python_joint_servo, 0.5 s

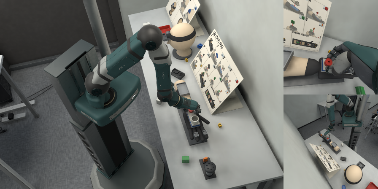R joints -42 44 137 -41 24, 359 305 130, -9 24 -97, 92 39 1, 30, tips 9 25 123, 24 71 125, 5 68 124. Torso joints 758. Base. Camera 834 -439 1383, -47 42 -78, 77 63 -13
arm.servo_j([-0.732, 0.763, 2.390, -0.711, 0.418])
arm.gripper.move(0.030)
arm.move_thumb(0.009, 0.025, 0.123)
arm.move_index(0.024, 0.071, 0.125)
arm.move_middle(0.005, 0.068, 0.124)
torso.move(0.758)
base.move(0.000, 0.000, 0.000)

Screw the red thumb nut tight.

arm.servo_j([-0.804, 0.739, 2.372, -0.669, -0.419])
arm.gripper.move(0.037)
arm.move_thumb(0.015, 0.021, 0.124)
arm.move_index(0.024, 0.073, 0.126)
arm.move_middle(0.006, 0.073, 0.125)
